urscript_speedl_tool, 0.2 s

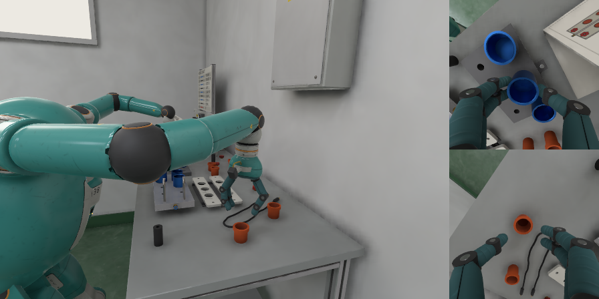R 55 290 590, -3 100 2, -89 -3 45, 54, tips 0 -36 145, 12 35 147, -12 35 147. L -282 320 1180, -1 100 -3, 29 3 96, 37, tips 0 27 144, 12 -28 146, -12 -26 146. Base. Camera 390, 1 22 98, 100 -2 0

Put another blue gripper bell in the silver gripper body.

speedl(in_tool([0.000, 0.000, 0.000, 0.00, 0.00, 0.00]), a=5) # right
rq_move(147) # right
set_thumb([0.000, 0.000, 0.000]) # right
set_index([0.000, 0.000, 0.000]) # right
set_middle([0.000, 0.000, 0.000]) # right
speedl(in_tool([-0.048, -0.098, -0.144, 0.00, -0.01, 0.02]), a=5) # left
rq_move(210) # left
set_thumb([0.000, 0.000, 0.000]) # left
set_index([0.000, 0.000, 0.000]) # left
set_middle([0.000, 0.000, 0.000]) # left
set_base([0.000, 0.000, 0.00])
